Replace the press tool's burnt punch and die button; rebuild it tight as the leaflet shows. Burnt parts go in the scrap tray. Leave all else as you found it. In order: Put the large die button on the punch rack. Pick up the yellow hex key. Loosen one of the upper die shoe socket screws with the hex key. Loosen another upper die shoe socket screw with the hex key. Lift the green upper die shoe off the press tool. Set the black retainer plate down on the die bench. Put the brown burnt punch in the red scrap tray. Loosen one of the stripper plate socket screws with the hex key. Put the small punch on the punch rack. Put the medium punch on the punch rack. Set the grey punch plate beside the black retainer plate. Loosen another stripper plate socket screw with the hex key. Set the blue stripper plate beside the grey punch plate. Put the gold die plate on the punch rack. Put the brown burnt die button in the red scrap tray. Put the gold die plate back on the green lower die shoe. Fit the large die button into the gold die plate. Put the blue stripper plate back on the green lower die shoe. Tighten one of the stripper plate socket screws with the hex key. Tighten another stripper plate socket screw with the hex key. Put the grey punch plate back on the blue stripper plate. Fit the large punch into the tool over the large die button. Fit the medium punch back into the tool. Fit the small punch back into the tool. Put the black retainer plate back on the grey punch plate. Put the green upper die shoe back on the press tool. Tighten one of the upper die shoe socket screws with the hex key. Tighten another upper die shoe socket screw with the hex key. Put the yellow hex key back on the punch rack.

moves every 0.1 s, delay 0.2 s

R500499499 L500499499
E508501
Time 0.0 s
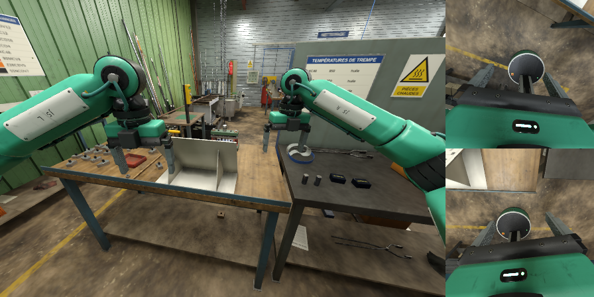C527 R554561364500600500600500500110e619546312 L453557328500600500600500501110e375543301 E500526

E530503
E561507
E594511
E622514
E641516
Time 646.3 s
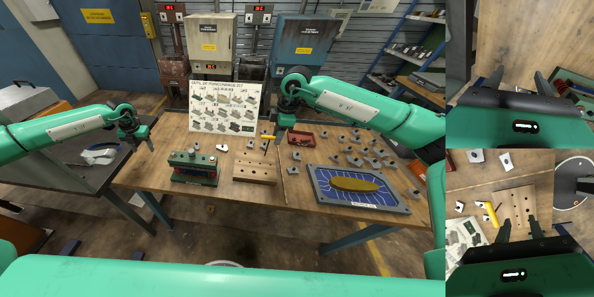C546 R554599356500600499485499401040e630558305 L408628367500600500600500503068e357561291 E503546

hold
hold
hold
hold
hold
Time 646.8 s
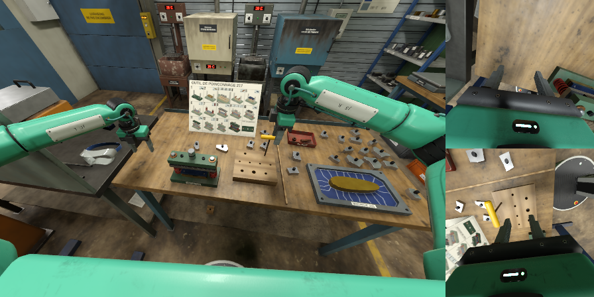C546 R554599356500600499485499401040e630558305 L408628367500600500600500503068e357561291 E503546

hold
hold
hold
hold
hold
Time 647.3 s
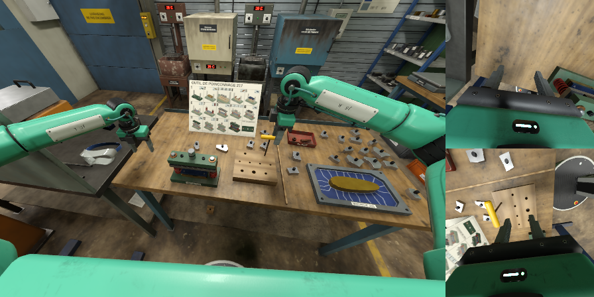C546 R554599356500600499485499401040e630558305 L408628367500600500600500503068e357561291 E503546

done
